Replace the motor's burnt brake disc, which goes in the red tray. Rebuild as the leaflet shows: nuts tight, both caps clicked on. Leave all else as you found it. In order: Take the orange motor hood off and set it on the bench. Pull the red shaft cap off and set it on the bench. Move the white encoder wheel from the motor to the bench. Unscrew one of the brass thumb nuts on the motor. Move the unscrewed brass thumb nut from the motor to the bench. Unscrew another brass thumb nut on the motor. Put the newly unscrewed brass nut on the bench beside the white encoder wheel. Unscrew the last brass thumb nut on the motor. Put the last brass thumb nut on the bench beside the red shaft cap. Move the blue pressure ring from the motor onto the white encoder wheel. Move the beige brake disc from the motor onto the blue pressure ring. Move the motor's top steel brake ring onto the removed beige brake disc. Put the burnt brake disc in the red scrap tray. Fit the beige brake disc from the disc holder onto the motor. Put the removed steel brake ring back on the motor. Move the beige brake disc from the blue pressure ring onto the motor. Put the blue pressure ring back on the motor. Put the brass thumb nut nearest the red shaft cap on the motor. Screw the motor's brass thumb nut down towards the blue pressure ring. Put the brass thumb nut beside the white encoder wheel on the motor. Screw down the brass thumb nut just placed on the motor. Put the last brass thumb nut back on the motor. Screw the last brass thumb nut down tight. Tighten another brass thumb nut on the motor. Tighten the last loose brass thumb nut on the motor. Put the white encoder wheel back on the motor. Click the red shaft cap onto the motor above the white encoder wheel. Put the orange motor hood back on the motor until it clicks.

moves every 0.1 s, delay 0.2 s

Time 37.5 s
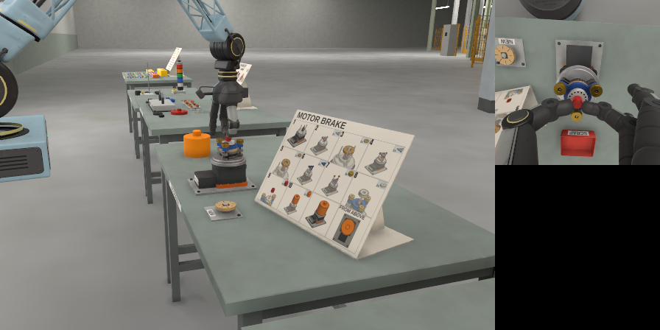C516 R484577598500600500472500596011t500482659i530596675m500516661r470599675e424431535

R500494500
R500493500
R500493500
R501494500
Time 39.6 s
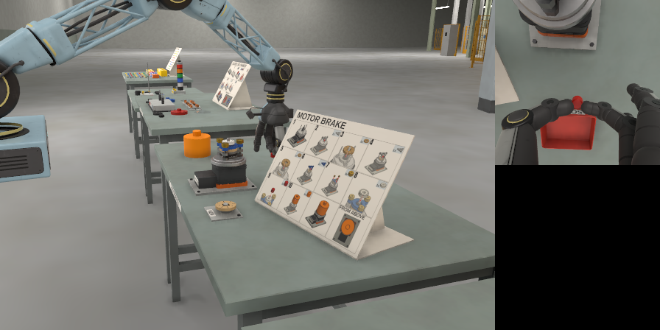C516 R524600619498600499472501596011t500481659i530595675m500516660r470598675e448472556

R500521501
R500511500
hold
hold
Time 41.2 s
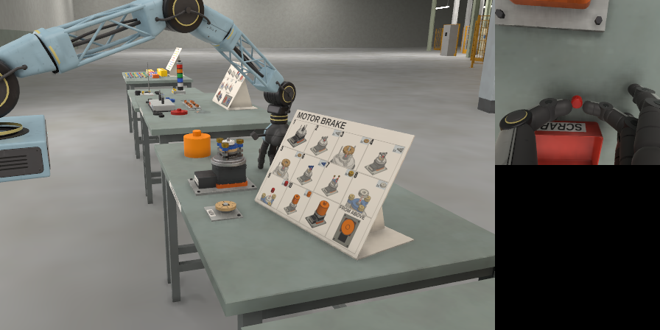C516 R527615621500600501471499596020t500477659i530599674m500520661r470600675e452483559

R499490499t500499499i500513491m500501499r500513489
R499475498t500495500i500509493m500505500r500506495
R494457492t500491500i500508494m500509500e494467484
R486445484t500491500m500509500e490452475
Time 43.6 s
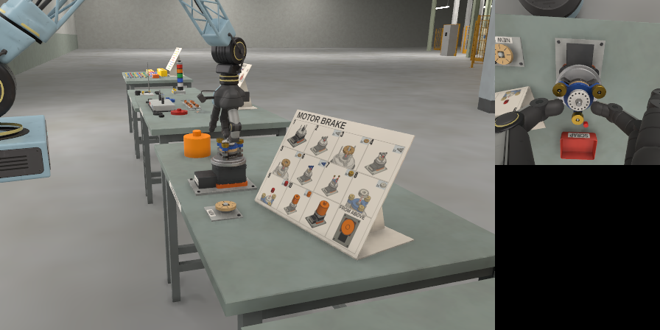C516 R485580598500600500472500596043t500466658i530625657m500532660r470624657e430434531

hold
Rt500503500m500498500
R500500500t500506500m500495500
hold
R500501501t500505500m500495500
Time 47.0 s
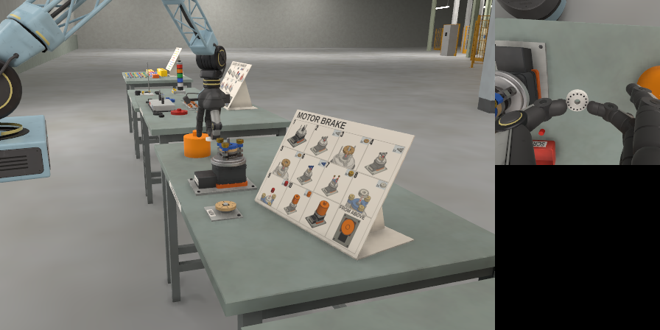C516 R468590639499600499472501596031t500471658i530595676m500526661r470599675e427447557

R499548503
R500533500
R500522499
R500510499
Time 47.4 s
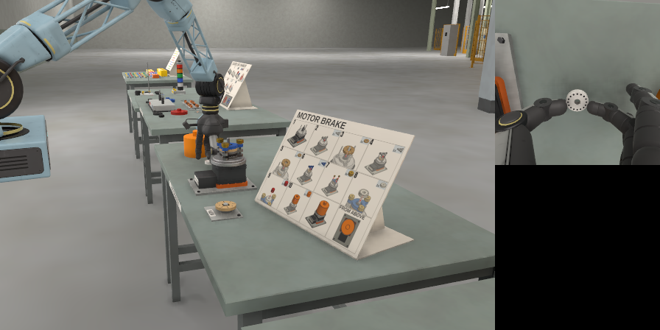C516 R467612643499600499472501596031t500471658i530595676m500526661r470599675e432462567

R500506498
hold
hold
Rt500505498m500492497r500499500
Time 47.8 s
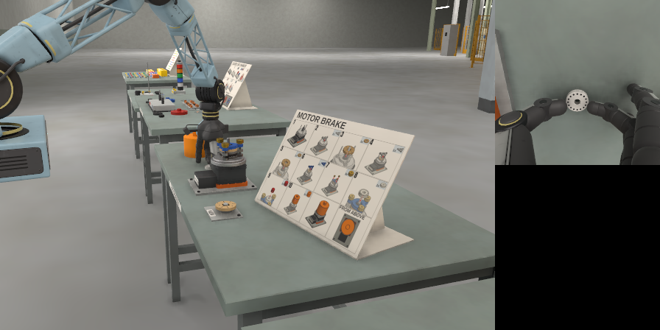C516 R467615643499600502472498596031t500471658i530596675m500526661r470600675e434464567

R500503499t500502499i500499500m500497499r500499500
Rt500499500i500499500m500501500r500500501
Ri500500501
Rt500498500i500500501m500501500r500499500
Rt500498500m500502500r500499500
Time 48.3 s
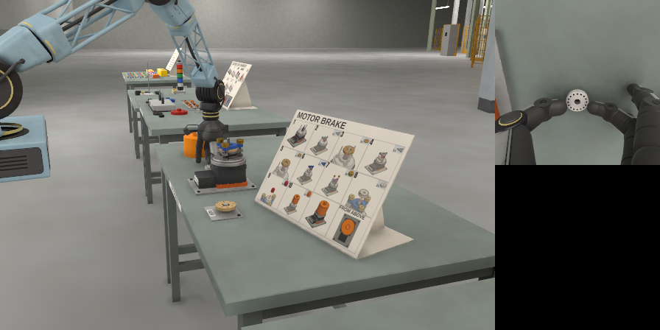C516 R467615643499600502472498596031t500471658i530596675m500526661r470601674e434464567

Rt500496500i500499500m500504500
R500503499t500495500i500506497m500506500r500511493
Rt500496500i500521488r500516490
Rt500498500i500520488r500520486
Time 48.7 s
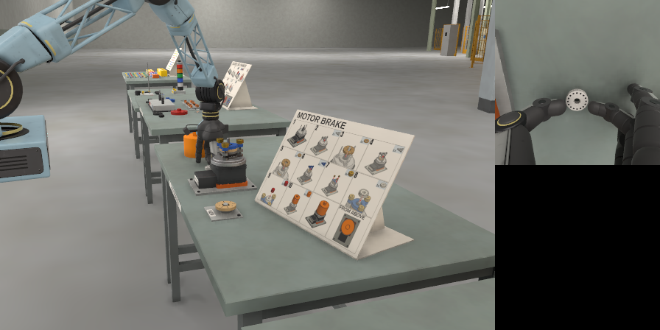C516 R467615643499600502471498596035t500469658i530596676m500528661r470599676e434464567

R500498500t500505500i500523483m500496499r500522482
R500484499499502499500t500508500i500511490m500494499r500515488
R501469497499506500500t500507500i500509492r500509492
R503451493499513500500i500503497m500495500
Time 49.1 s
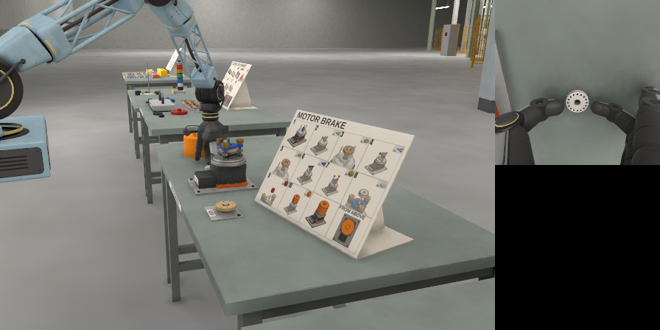C516 R467616643499600500472499596042t500466658i530616664m500532661r470616665e433464568

R507440487499519500500t500502500m500496500
R512438479500525500500t500502500
R518443471500528500500t500499499
R525451463499530501500t500501499i500496503m500495498r500496503
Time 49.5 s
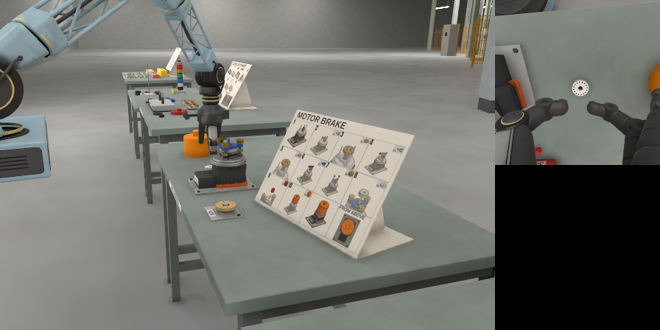C516 R469595639500600500492500600028t500473658i530625657m500525660r470624657e426448560

R529459457499530501500t500501500i500501500m500499500r500501500
R534470450499528501500t500502500i500499501m500497499r500499501
R537481447499525500500i500502498m500502501r500502498
R536492449499520500500
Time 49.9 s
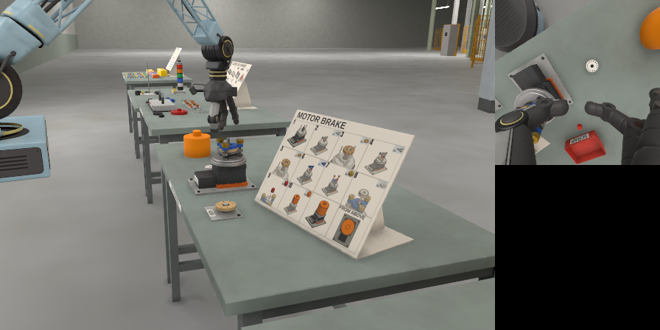C516 R477577626500600500529500596024t500474657i530622659m500521659r470622658e422438552

R530500455500514500500r500501499
R520508468500507500500
R511510481
R504508492499500500500
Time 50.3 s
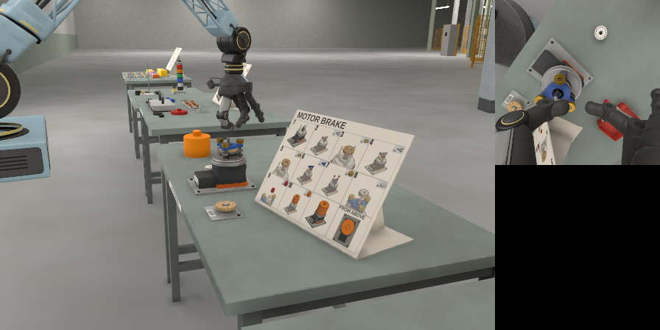C516 R491573606500600500555500583025t500475658i530624657m500523660r470624657e423434542

hold
hold
hold
R500511500
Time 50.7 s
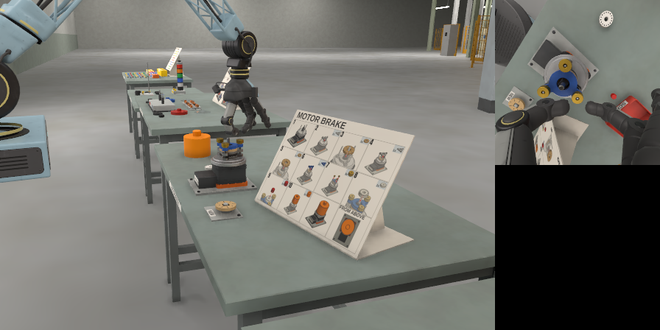C516 R494575601500600500557500582025t500475658i530624657m500523660r470625657e425434541

R500520499
R500518499
hold
hold
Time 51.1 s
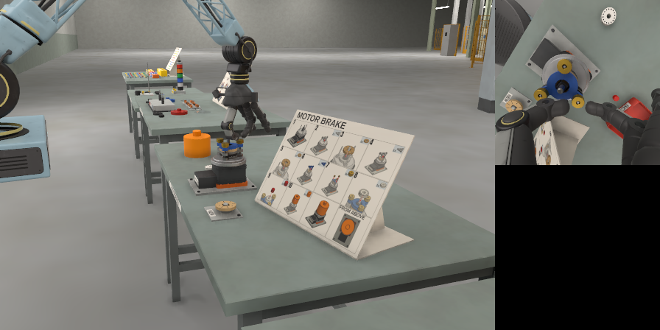C516 R494581600500600499557501582025t500475657i530624657m500523660r470625657e427436542

hold
R500500500
Rt500503500m500497500
Rt500505500m500495500
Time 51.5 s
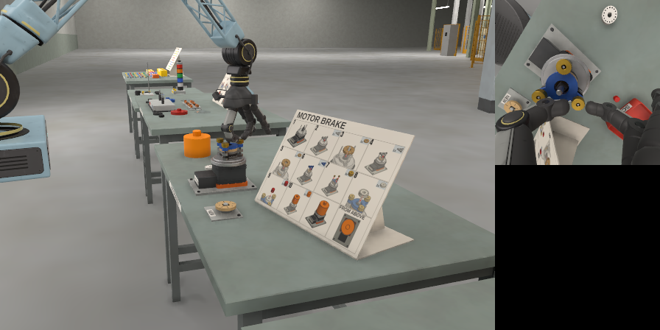C516 R494581600500600499557500582025t500475657i530624657m500523660r470625657e427437542

R500499500
Rt500504500m500495500
Rm500501500
Rt500503500m500501500
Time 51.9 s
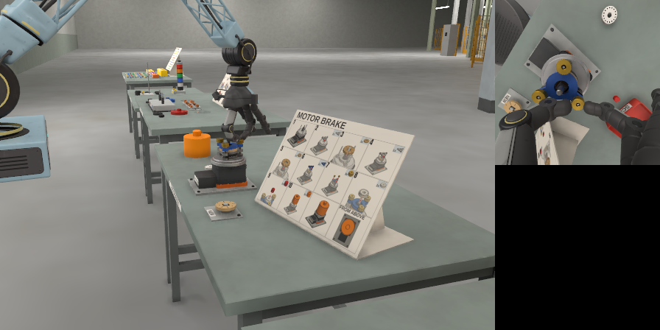C516 R494581600500600500557500582017t500479657i530624657m500520660r470625657e427437542

Rt500503500
Rt500504500
Rt500505497i500498502m500488495r500497503
Rt500512492i500496504m500477487r500494505
Rt500518487i500493506m500468479r500493506
Ri500492506m500469479r500492506
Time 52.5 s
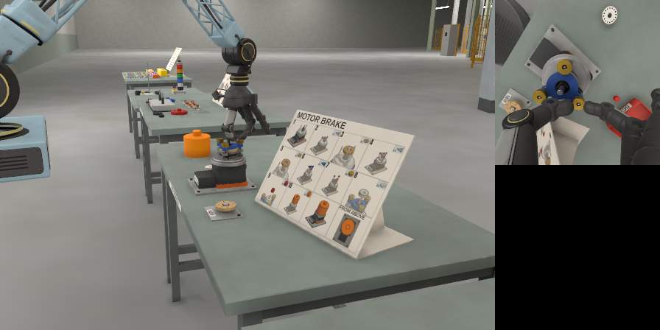C516 R493581600500600500557500582015t500482658i530624657m500520660r470623658e427437542

Rt500520487i500492506m500468479r500492506
R500500500t500510494i500499501m500482491r500498501
R500499500t500499500i500505496m500499500r500504497
R500499500i500506496m500501500
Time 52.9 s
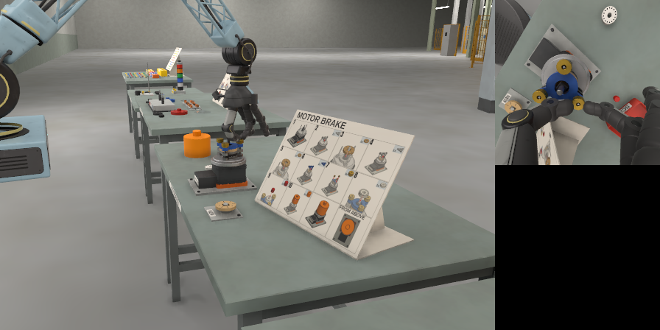C516 R494581600500600499557500582014t500481658i530615665m500519660r470614665e427437542

R500499500t500499500
Rt500498500m500502500
Rt500496500i500500499m500503500r500502498
Ri500502498m500502500r500504497
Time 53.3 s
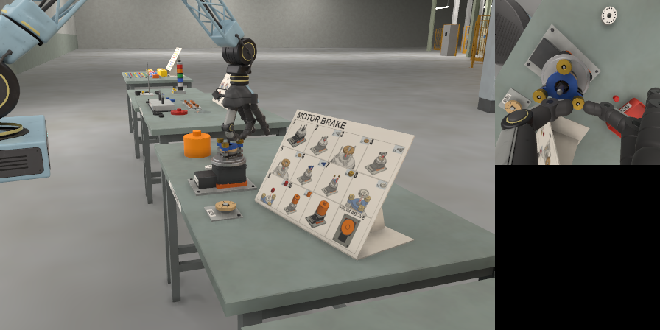C516 R494580600500600500557500582016t500481658i530621660m500520661r470619662e427437542

Ri500504496r500505496
Ri500503497
Rt500505500i500505495m500496500r500502498
Rm500494500
hold
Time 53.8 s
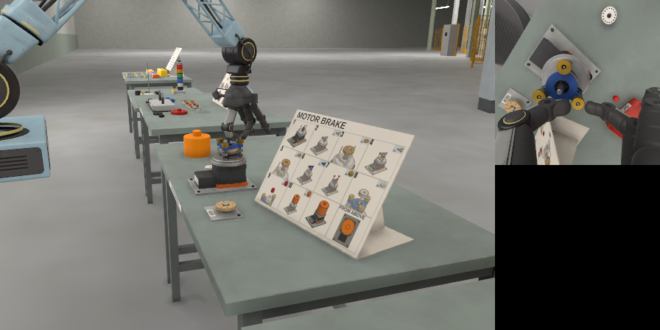C516 R494580600500600500557500582020t500478658i530619662m500521661r470624658e427436542

Rt500504500m500494500
Rt500502497i500505495m500493496r500499501
Rt500510493i500502498m500481488r500495504
Rt500517488i500498501m500471479r500493506
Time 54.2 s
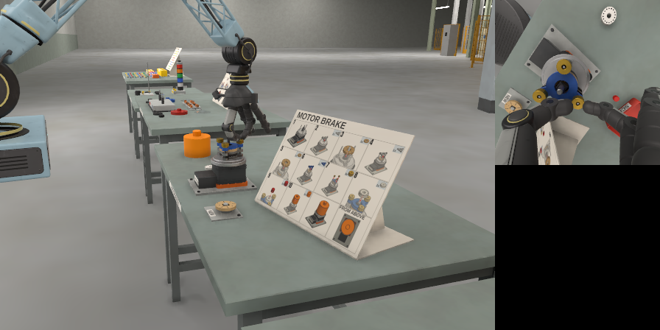C516 R494580600500600500557500582014t500481659i530619662m500519662r470624657e427436542

Rt500519487i500495504m500469477r500492506
Rt500520487i500495504m500467477r500492506
Ri500497502r500492506
Ri500497502r500492505
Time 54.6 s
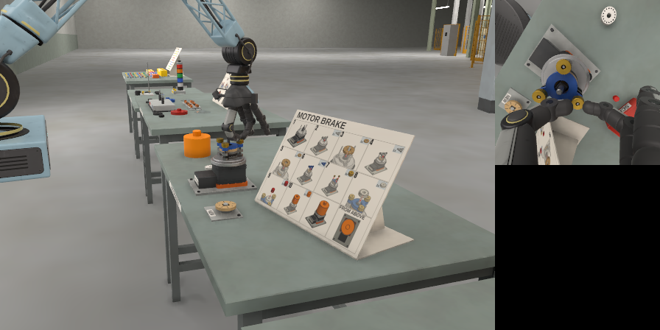C516 R494580601500600500557500582014t500481658i530612667m500519661r470617663e427437542

Rr500492505
Ri500497502r500492505
Ri500497502r500492505
Rr500492504
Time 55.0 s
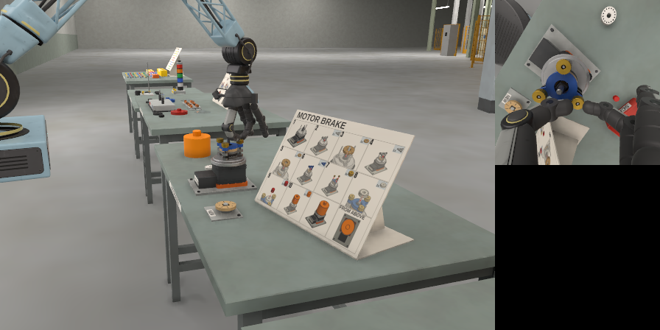C516 R494580601500600499557500582014t500481658i530609670m500518661r470607669e427437542

R500500500500489500500r500491504
R500500500500470500500
R499500500500455501500
R500500500500450501500
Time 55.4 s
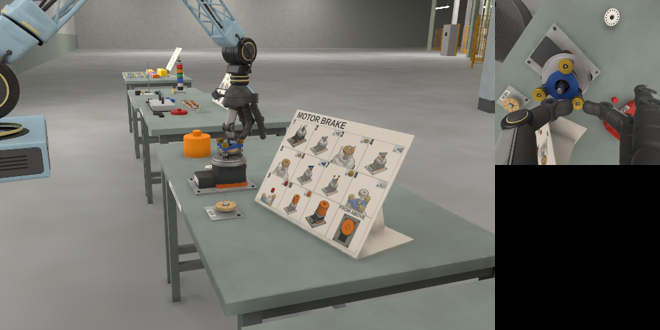C516 R494580601500600499549501587014t500481658i530606671m500518661r470597674e427437542

R500500500500449500500
R499500500501449500500
R499500500501450501500
R500500499500450501500
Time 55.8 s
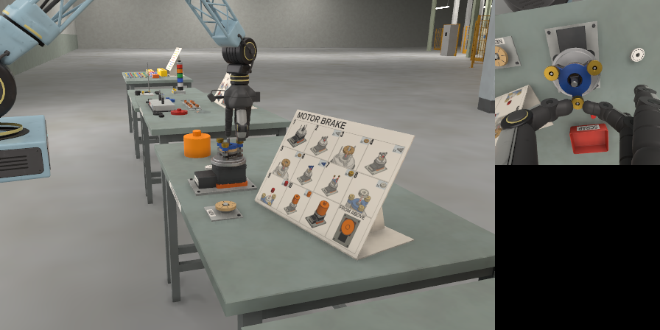C516 R494580601500600499471501596014t500481659i530606671m500518661r470595675e434438533

R500500500500450500500
R500500499500450500500
R500500499500461500500
R500500499500480501500
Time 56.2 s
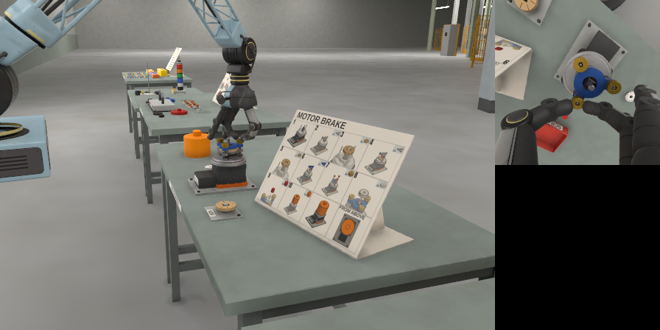C516 R494580601500600499420501561014t500481659i530606671m500518661r470595675e439440528

hold
R500500499500500500500
hold
hold
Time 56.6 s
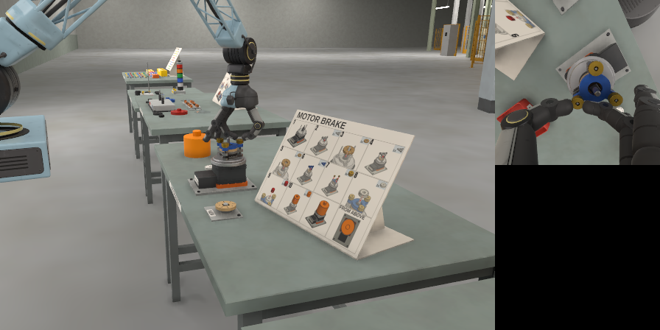C516 R494580601500600499407500537014t500481659i530606671m500518661r470595675e442442524

R500501499t500511494m500482490
Rt500500499m500499500
Rt500499500m500501500
R500502499t500499500
Rt500498500m500502500
Ri500501499r500502499
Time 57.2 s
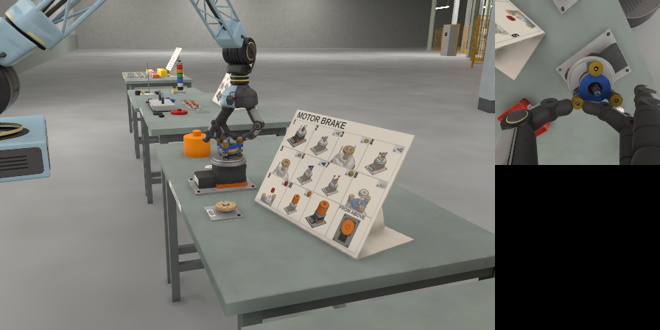C516 R494580601500600499407501537015t500480658i530606671m500518661r470595675e442442524

R500500500t500495500m500505500
R500500500500503500500m500506500
R500500500500517500500t500497500i500504497m500504500r500506497
R500500501500532500500t500499500i500510493m500500499r500516491
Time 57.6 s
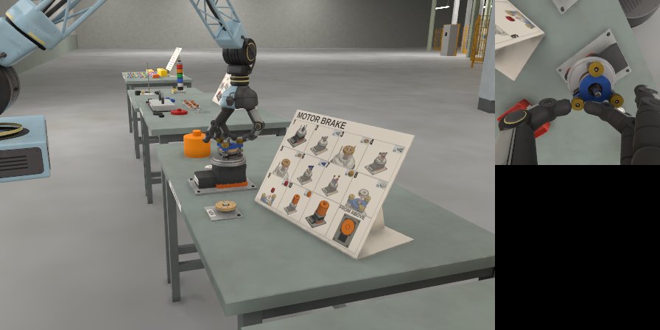C516 R494581600500600499407500537021t500477658i530607671m500522661r470597675e442442524

R500500501500540500500i500513490m500498499r500517490
R499500500500542500500t500501500i500512491r500519488
R500501499500542500500i500509493m500498500r500513491
R498501499500539500500m500499500r500508494
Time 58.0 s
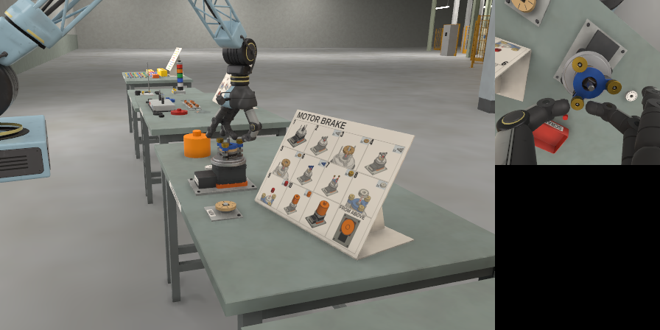C516 R494581601500600499433500574024t500475658i530617663m500523660r470612666e439440528

R490500497500525500500i500502498r500504496
R483499497r500503497
R489499504i500502498
R500500513i500503497
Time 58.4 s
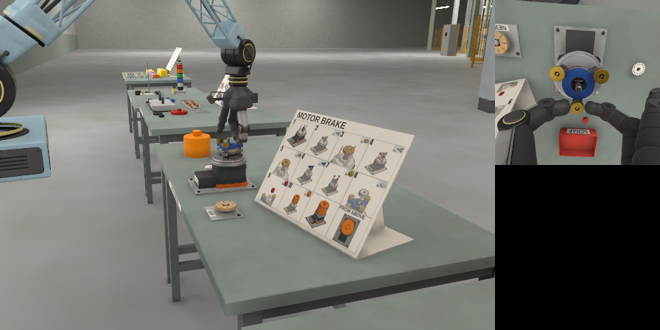C516 R491581600499600500472500596022t500476658i530623659m500522660r470623658e434438533

R513501515
R521501511
R523502504t500506498i500504496
R518502495t500507498
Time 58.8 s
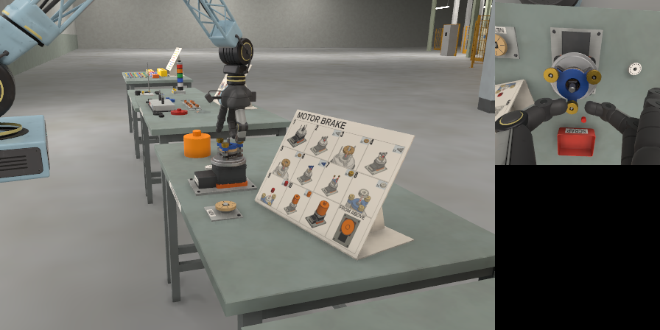C516 R492581603500600499472501596028t500471660i530622659m500522660r470624657e434438534

R508500486t500506498
R499499481t500501499
R487499485
R478501489m500498499
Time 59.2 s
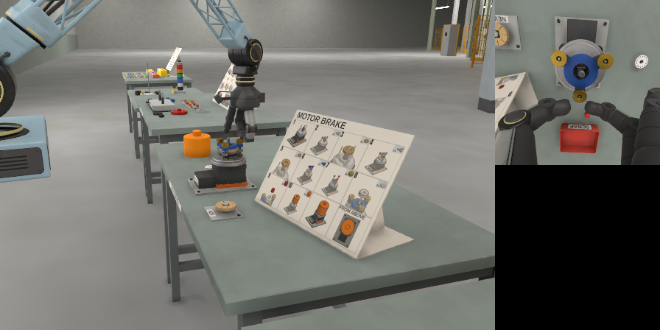C516 R498581600499600500471500596021t500477658i530622659m500522660r470624657e437441533

R476502496m500493497
R481502504m500492498
R492501515m500495499
R502500519m500499500
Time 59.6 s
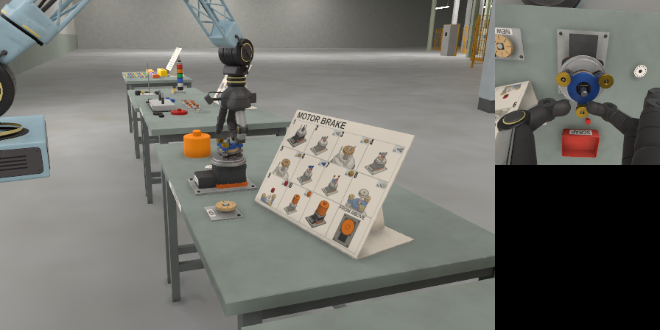C516 R490581598500600500471500596023t500477657i530622659m500523660r470624657e433436531

R514501515
R523500510m500501500
R526502504
R519502496t500506499
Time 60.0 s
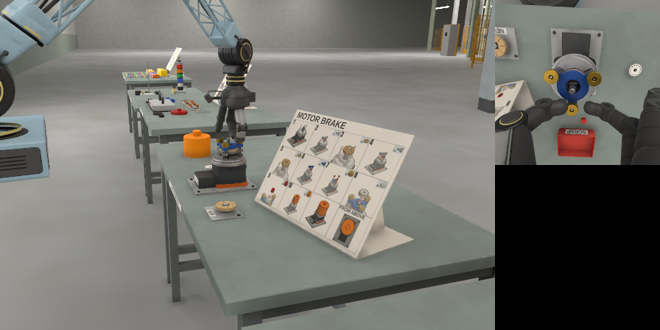C516 R492581602500600499472501596026t500472659i530622659m500521660r470624657e434438534

R508500486
R498498482t500501500
R487499485
R478500489
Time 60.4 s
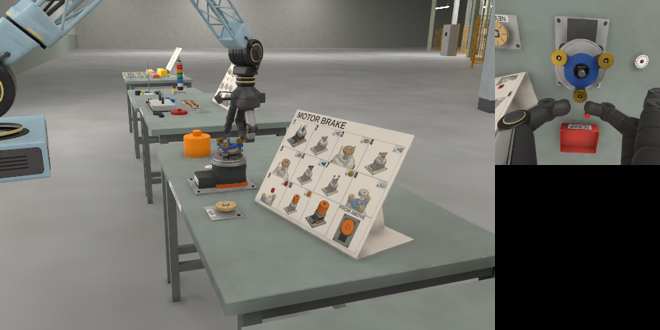C516 R498581600499600499471500596021t500477658i530622659m500521660r470624657e437441533

R476501496m500493498
R481502504m500492498
R493501514
R503500518m500499500
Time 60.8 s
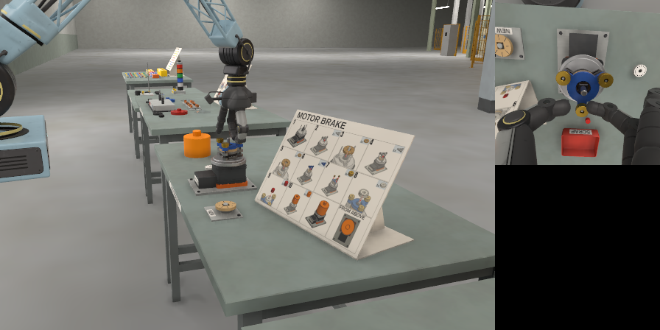C516 R490581598500600500471500596023t500476658i530622659m500523660r470624657e433436531

R514500516
R522500512m500501501
R523502505t500505498
R517502496t500506498m500501500
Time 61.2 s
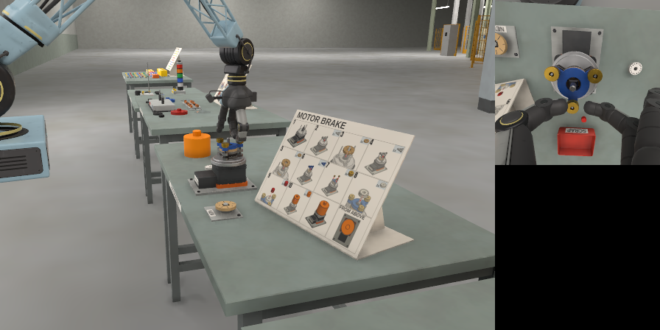C516 R493581603500600499472501596026t500471659i530622659m500521660r470624657e434438534

R507501486
R497499481t500501500
R486499484
R478499489
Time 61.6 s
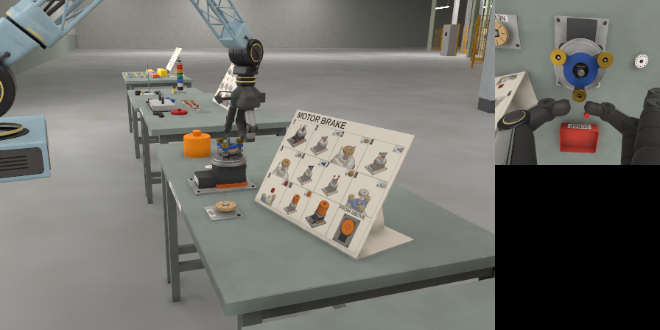C516 R498581600499600499471500596021t500477658i530622659m500521660r470624657e437441533

R476500497m500493498
R481501505m500492498
R492501514
R502501517m500499500
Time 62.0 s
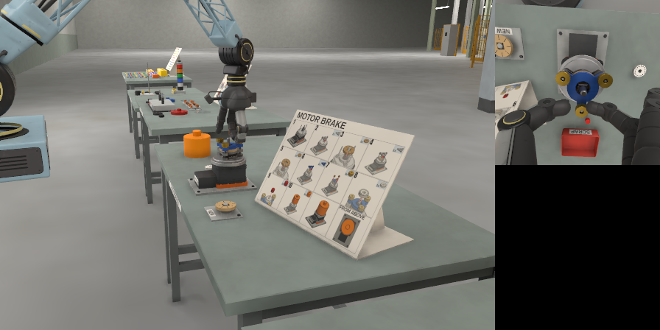C516 R490581598500600500471500596023t500476658i530622659m500523660r470624657e433436531

R513500515m500501500
R522500511
R525502504t500505498
R519503495t500507498
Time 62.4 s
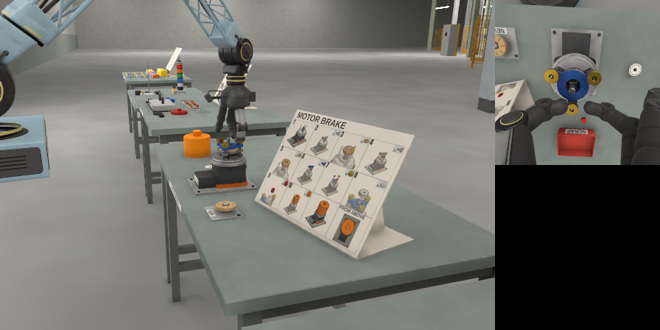C516 R492580603500600499472501596026t500471660i530622659m500521660r470624657e434438534

R509501486t500505498
R499499482t500501499
R487499485
R477500489
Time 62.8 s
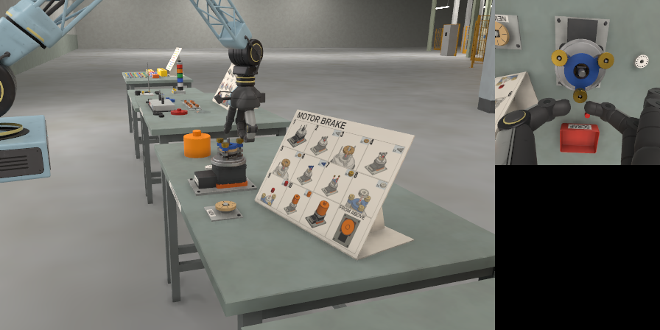C516 R498581599500600500471500596022t500477657i530622659m500523660r470624657e437440532

R475501496t500499501m500493498
R482502505m500491498
R494501514m500495499
R503500518m500499500
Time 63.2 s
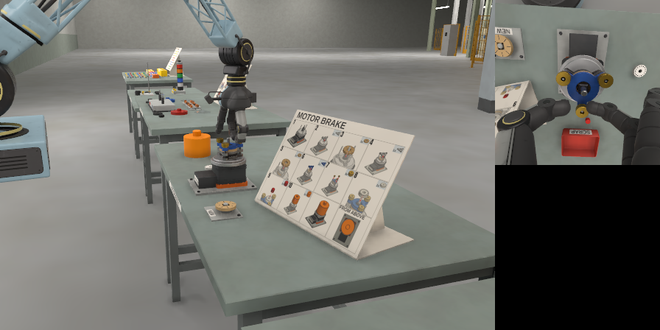C516 R490581598500600500471500596023t500476658i530622659m500523660r470624657e433436531

R513500515m500501500
R521500511t500502499
R523501504t500505498
R518502496t500506498
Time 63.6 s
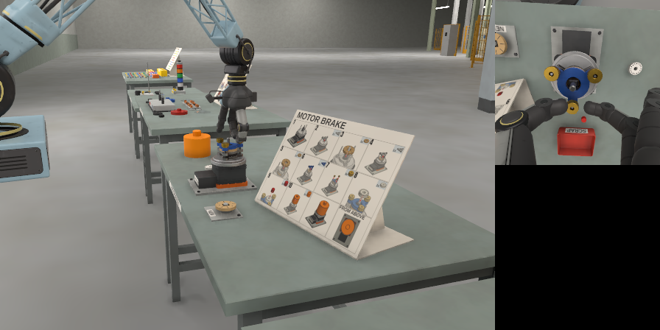C516 R493581603500600499472501596026t500471660i530622659m500521660r470624657e434438534

R507501486t500505498
R497499481t500501499
R486498484
R479500489t500499500
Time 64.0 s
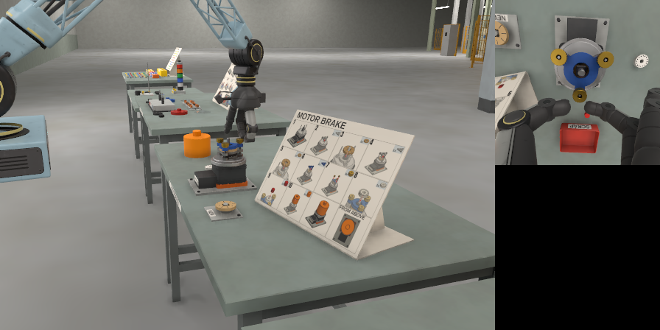C516 R498581600499600499471500596021t500477658i530622659m500521660r470624657e437441533

R477501496m500493498
R483502504m500491498
R499501509m500493498
R512500509t500500501m500499500
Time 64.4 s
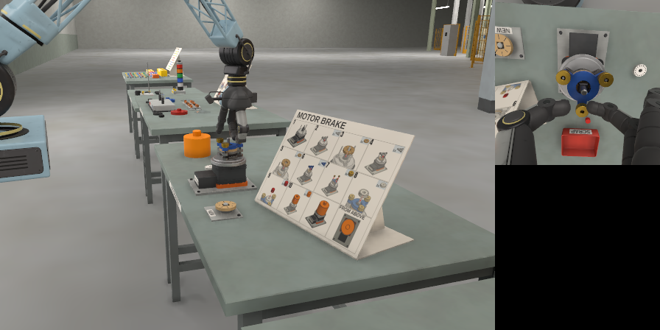C516 R491581598500600500471500596023t500476657i530622659m500523661r470624657e434437531

R513500505m500501500
hold
Rm500501500
R500499499
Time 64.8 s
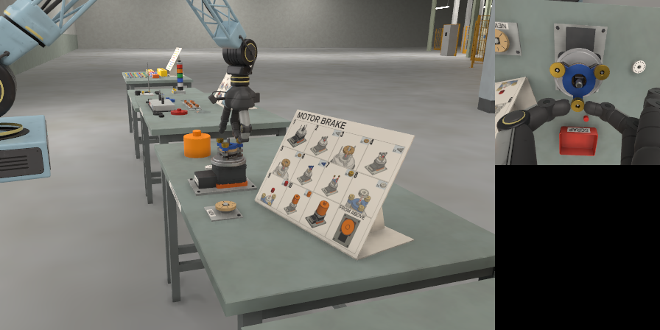C516 R494581601499600500471500596021t500476658i530622659m500521660r470624657e435439533

hold
R500500500
R494500499
R485499496
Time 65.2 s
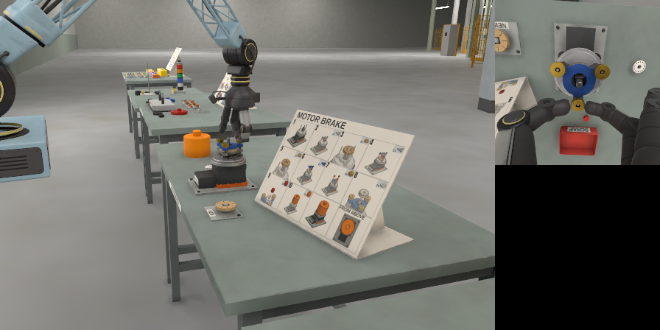C516 R494581600499600500471500596022t500476658i530622659m500522660r470624657e435439533

R485499499
R494499509
R508501514
R518501512
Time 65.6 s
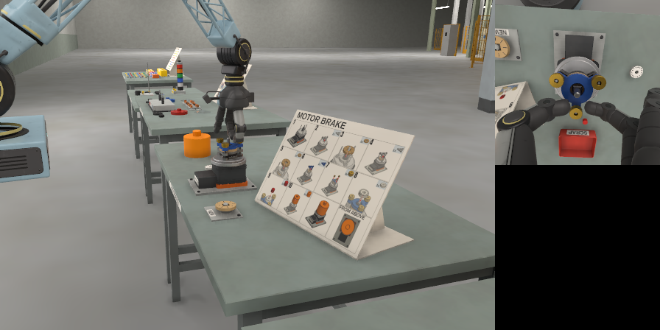C516 R489581600500600500471500596022t500476658i530622659m500522660r470624657e433437533

R524501508
R522502500t500506498
R513502491t500506498
R503500483t500503499
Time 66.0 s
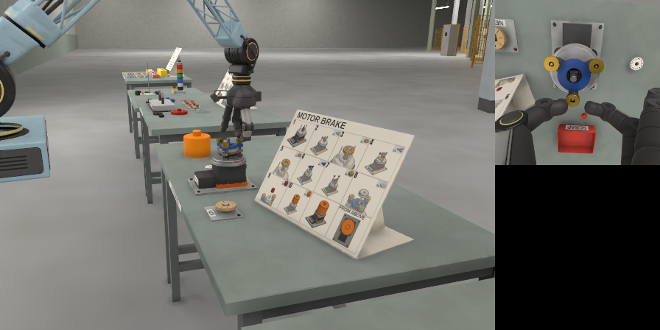C516 R496581603499600499472500596025t500473659i530622659m500522660r470624657e436440535

R492499482t500501500
R483500486t500499500
R476502492
R478502501m500491498
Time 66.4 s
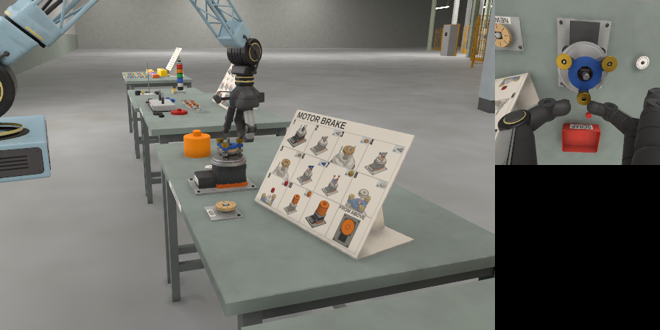C516 R496581599500600500471500596027t500477658i530622659m500528662r470624657e436439532

R487502510m500492498
R497500517m500497499
R507499516m500501500
R517499512m500501500
